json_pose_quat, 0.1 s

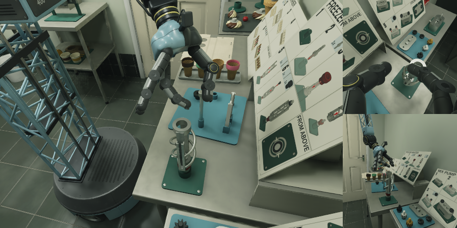R 636 -302 273, 36 -66 -66, -87 -49 1, 30, tips 0 -28 176, 30 124 157, 0 25 178, -30 124 157. Camera 655 -671 588, -15 69 -71, 99 13 -8
{"arm": {"position": [0.636, -0.302, 0.273], "rotation": [0.213, 0.785, -0.460, 0.355], "gripper": 0.030, "thumb": [0.000, -0.028, 0.176], "index": [0.030, 0.124, 0.157], "middle": [0.000, 0.025, 0.178], "ring": [-0.030, 0.124, 0.157]}}

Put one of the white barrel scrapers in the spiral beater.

{"arm": {"position": [0.661, -0.264, 0.255], "rotation": [0.237, 0.751, -0.521, 0.329], "gripper": 0.007, "thumb": [0.000, -0.021, 0.174], "index": [0.030, 0.122, 0.159], "middle": [0.000, 0.014, 0.175], "ring": [-0.030, 0.122, 0.160]}}
